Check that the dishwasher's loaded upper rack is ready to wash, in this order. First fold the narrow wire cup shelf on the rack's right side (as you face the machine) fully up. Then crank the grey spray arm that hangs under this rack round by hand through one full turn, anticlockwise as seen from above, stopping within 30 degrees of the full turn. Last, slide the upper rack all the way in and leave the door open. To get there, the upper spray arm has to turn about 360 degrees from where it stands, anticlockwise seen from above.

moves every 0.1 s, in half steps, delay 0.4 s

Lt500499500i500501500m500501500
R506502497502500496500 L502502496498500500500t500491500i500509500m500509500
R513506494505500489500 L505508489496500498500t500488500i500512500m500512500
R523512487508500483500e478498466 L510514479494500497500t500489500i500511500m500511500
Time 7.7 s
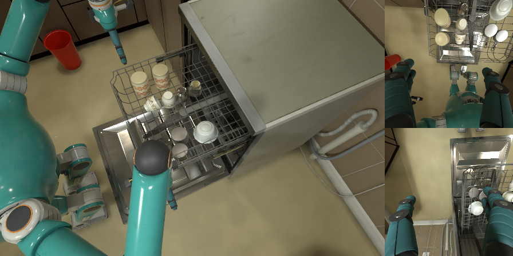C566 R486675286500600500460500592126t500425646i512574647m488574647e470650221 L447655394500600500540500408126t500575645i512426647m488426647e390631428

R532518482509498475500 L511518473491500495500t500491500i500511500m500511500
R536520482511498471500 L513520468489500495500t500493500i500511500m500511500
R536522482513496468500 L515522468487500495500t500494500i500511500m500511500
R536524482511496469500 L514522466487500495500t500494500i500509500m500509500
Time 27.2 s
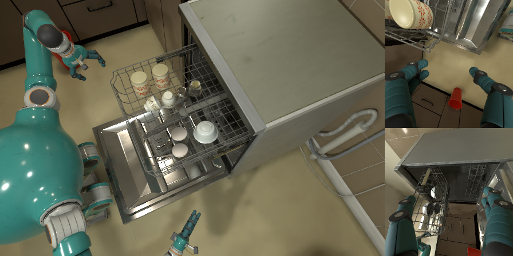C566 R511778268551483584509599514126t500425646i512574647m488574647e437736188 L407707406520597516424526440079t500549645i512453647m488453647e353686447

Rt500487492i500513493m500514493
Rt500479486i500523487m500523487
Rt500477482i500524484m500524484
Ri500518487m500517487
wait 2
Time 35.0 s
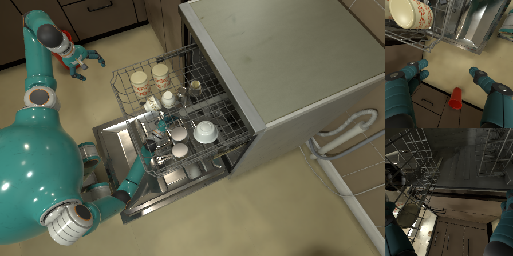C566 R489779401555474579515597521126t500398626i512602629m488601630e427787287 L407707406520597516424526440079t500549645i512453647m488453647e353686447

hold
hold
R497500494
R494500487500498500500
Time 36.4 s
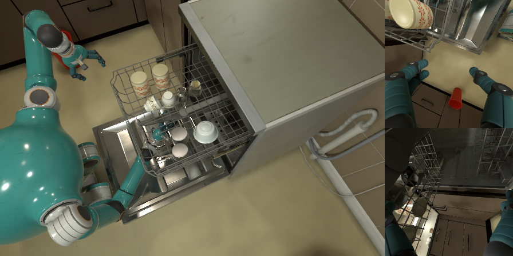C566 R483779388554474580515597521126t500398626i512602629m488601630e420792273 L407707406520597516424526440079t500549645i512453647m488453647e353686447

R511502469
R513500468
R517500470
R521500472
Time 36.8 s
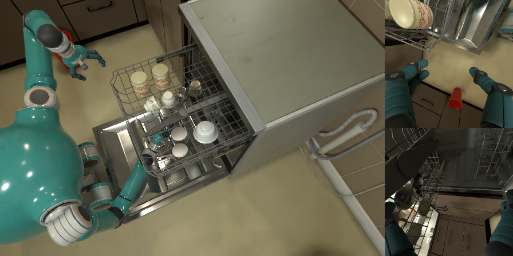C566 R484779381554474580515597521126t500398626i512602629m488601630e420792266 L407707406520597516424526440079t500549645i512453647m488453647e353686447

R523500475
R524500477
R524500479
R526500481
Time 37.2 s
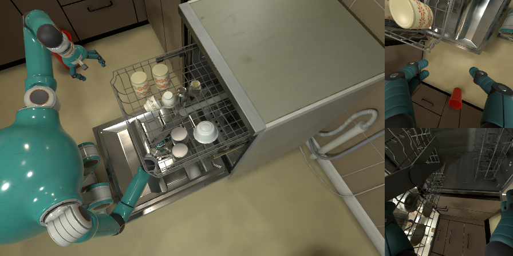C566 R487779375554474580515597521126t500398626i512602629m488601630e421792261 L407707406520597516424526440079t500549645i512453647m488453647e353686447

R528500483e517494490
R530500485
R531500489
R531500493
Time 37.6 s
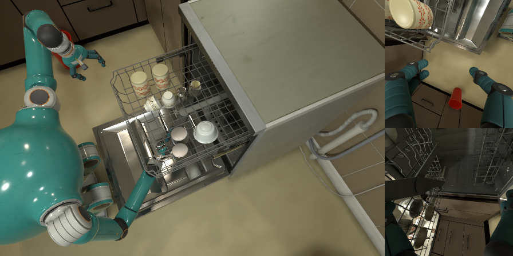C566 R492779370554474580515597521126t500398626i512602629m488601630e426791257 L407707406520597516424526440079t500549645i512453647m488453647e353686447

R532500495
R532500496
R532500500
R533500504
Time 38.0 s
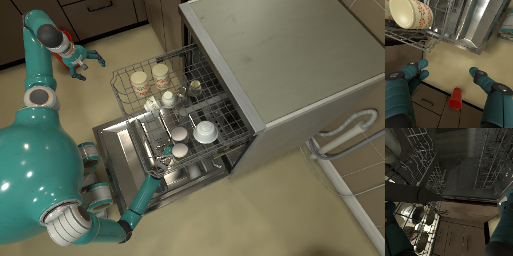C566 R499779366554474580515597521126t500398626i512602629m488601630e431790254 L407707406520597516424526440079t500549645i512453647m488453647e353686447

R533502504
R531500507
R531500511
R532500513
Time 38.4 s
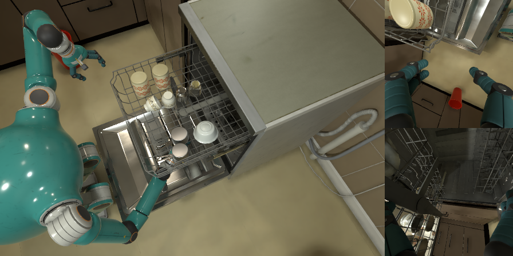C566 R506779366554474580515597521126t500398626i512602629m488601630e438787254 L407707406520597516424526440079t500549645i512453647m488453647e353686447

R530500517
R526500519
R524500521
R523500522
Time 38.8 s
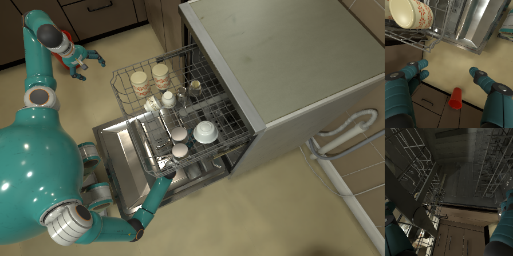C566 R514779368554474580515597521126t500398626i512602629m488601630e446784257 L407707406520597516424526440079t500549645i512453647m488453647e353686447

R523500524
R519502526
R515502529
R515500530
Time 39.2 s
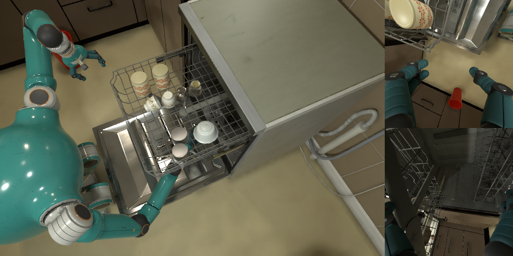C566 R519779371554474580515597521126t500398626i512602629m488601630e451782261 L407707406520597516424526440079t500549645i512453647m488453647e353686447

R513500531
R509500531
R505500530
R503500526
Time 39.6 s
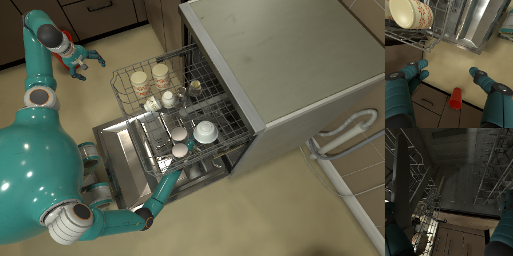C566 R524779377554474580515597521126t500398626i512602629m488601630e455779267 L407707406520597516424526440079t500549645i512453647m488453647e353686447

R500500522
R500500518
R500500514
R499500510
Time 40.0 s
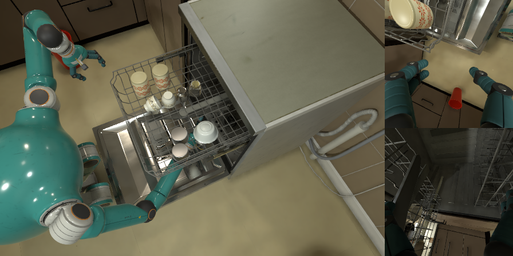C566 R526779385554474580515597521126t500398626i512602629m488601630e457776276 L407707406520597516424526440079t500549645i512453647m488453647e353686447

hold
hold
hold
hold
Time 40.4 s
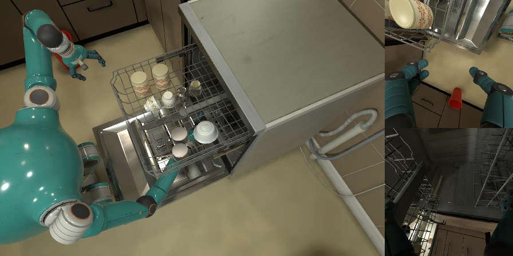C566 R526779388554474580515597521126t500398626i512602629m488601630e458775279 L407707406520597516424526440079t500549645i512453647m488453647e353686447

R500500504
R501498508500502500500
R499498510
R497498510
hold
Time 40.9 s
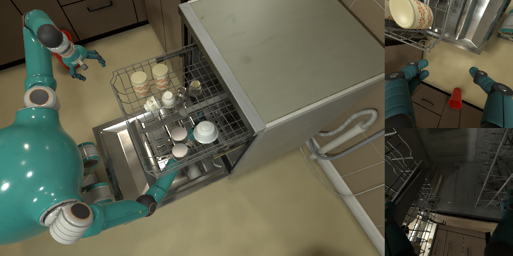C566 R526779389554474580515597521126t500398626i512602629m488601630e458775280 L407707406520597516424526440079t500549645i512453647m488453647e353686447

R500500504
hold
hold
hold
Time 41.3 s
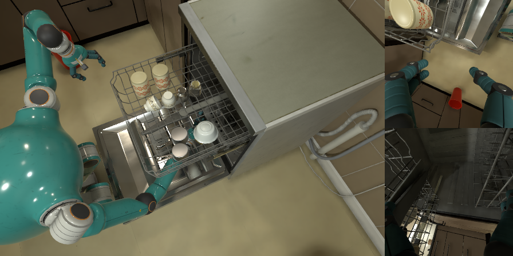C566 R525779391555474579515597521126t500398626i512602629m488601630e457774282 L407707406520597516424526440079t500549645i512453647m488453647e353686447

hold
R502508484
R504516463
R504522441
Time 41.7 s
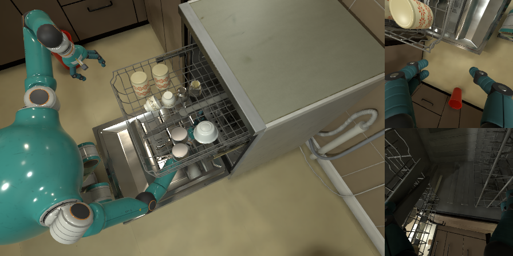C566 R526779391555474579515597521126t500398626i512602629m488601630e457774282 L407707406520597516424526440079t500549645i512453647m488453647e353686447

R500524426
R497522418e489518423
R495518414
R493514414
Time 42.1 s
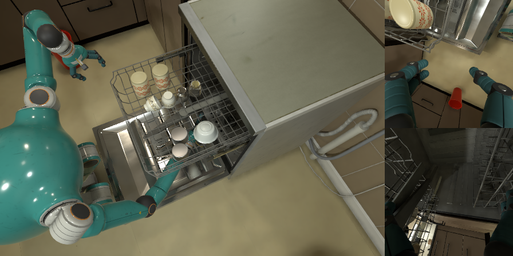C566 R526782383555474579515597521126t500398626i512602629m488601630e457776275 L407707406520597516424526440079t500549645i512453647m488453647e353686447

R491510415
R488508413
R487506415
R489506415500498500500
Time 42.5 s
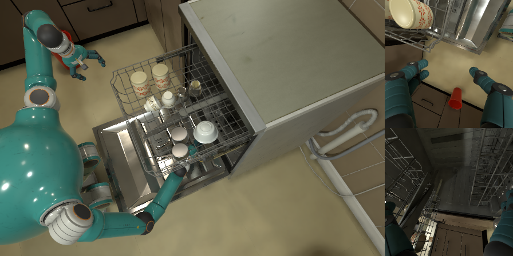C566 R525786365555475579515597521126t500398626i512602629m488601630e455779258 L407707406520597516424526440079t500549645i512453647m488453647e353686447

R488504413
R487500415
R485498415500500502500e480480428
R485498415
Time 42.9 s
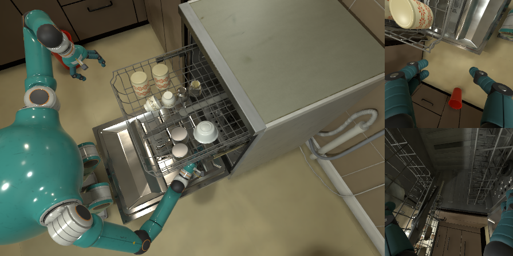C566 R522788345555475580514597520126t500398626i512602629m488601630e452777239 L407707406520597516424526440079t500549645i512453647m488453647e353686447

R485498415500498500500
R487498415
R487496417500498500500
R487494415
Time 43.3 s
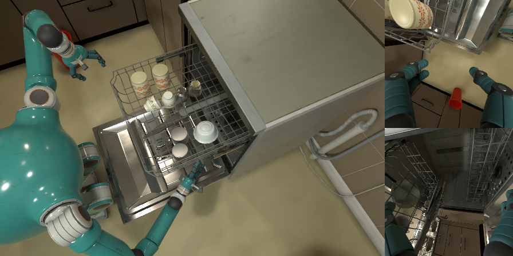C566 R519787326555476580513597520126t500398626i512602629m488601630e448772223 L407707406520597516424526440079t500549645i512453647m488453647e353686447

R489494415498500500500
R489494417498498500500e484454449
R489492417498498502500
R489490415498498502500
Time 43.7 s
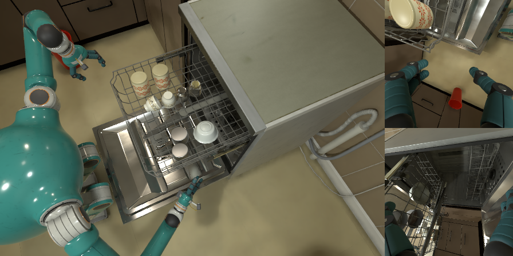C566 R516787310554477581513597520126t500398626i512602629m488601630e446765212 L407707406520597516424526440079t500549645i512453647m488453647e353686447

R489490417
R489490415498498500500
R489488419498498500500
R492488428498498502500
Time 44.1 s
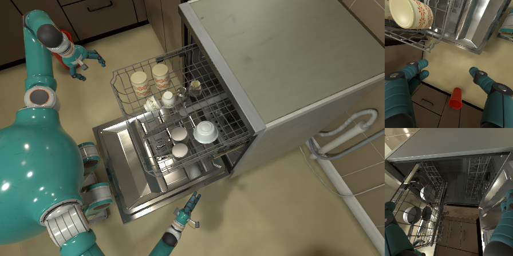C566 R513785291553479582511598518126t500398626i512602629m488601630e443754200 L407707406520597516424526440079t500549645i512453647m488453647e353686447

R495490438498498502500
R497490456
R497494470500500500500
R498498484
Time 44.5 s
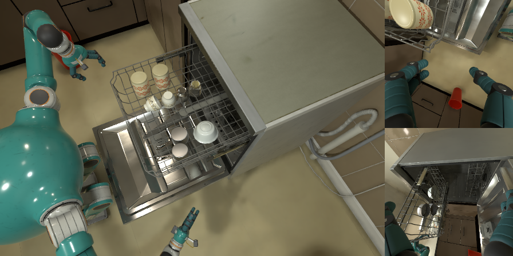C566 R511783272552481583510598516126t500398626i512602629m488601630e441741192 L407707406520597516424526440079t500549645i512453647m488453647e353686447

R499498494500500500500
hold
hold
L499500494498502502500
